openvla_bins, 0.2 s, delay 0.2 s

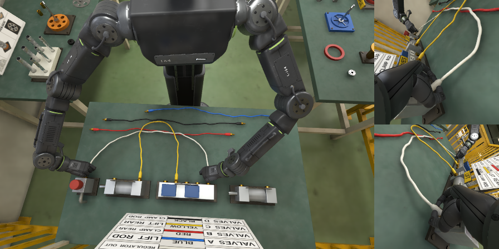R -457 214 899, 0 51 86, 100 6 -3, 3, tips 15 28 90, 16 49 92, 5 38 53, -8 36 47, -18 35 43. L 98 235 888, 1 53 85, 100 0 -1, 4, tips 16 -27 91, 16 -48 90, 5 -38 53, -9 -36 47, -19 -36 43. Base. Camera 950, -1 -34 -94

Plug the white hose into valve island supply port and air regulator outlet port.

128 128 128 128 128 128 0 128 128 128 128 128 128 128 128 128 128 128 128 128 128 128 128 129 128 128 128 128 0 127 127 128 128 128 128 128 128 128 128 128 128 128 128 128 128 128 128
